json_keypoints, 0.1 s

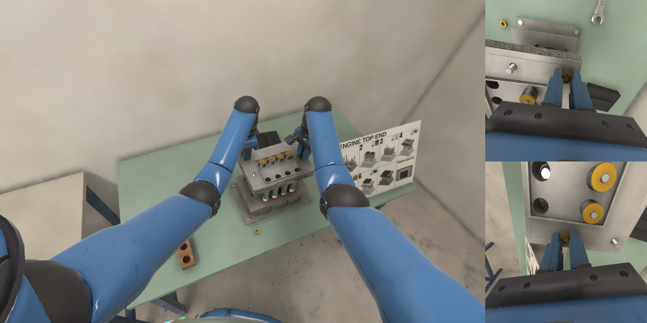R 692 -120 249, 0 0 -100, 65 76 0, 16. L 660 94 248, 0 0 -100, 87 49 0, 16. Base. Camera 104 12 924, 61 10 -79, 17 -99 0
{"right": {"points": [692.1, -119.8, 369.4, 680.5, -134.0, 249.4, 703.9, -106.5, 249.4]}, "left": {"points": [660.1, 93.5, 368.3, 675.9, 102.8, 248.3, 644.5, 85.1, 248.2]}, "base": [0.0, 0.0, 0.000]}

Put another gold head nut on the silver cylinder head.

{"right": {"points": [691.6, -120.0, 368.0, 682.2, -123.5, 248.0, 700.9, -115.2, 248.0]}, "left": {"points": [661.3, 93.7, 366.8, 671.6, 94.7, 246.9, 651.5, 93.5, 246.8]}, "base": [-0.1, 0.1, 0.000]}
